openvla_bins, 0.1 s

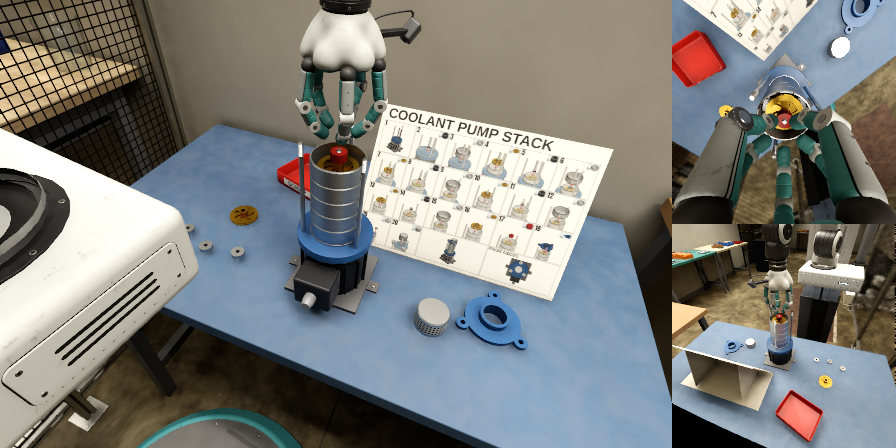R 5 -142 520, -4 73 68, -49 58 -65, 33, tips 0 -25 147, 23 -8 146, 14 20 146, -15 20 147, -23 -8 146. Base. Camera 584, 3 -73 -68

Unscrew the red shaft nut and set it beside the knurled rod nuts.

128 133 133 128 129 129 54 128 128 128 128 128 128 128 128 128 128 128 128 128 128 128 128 128 128
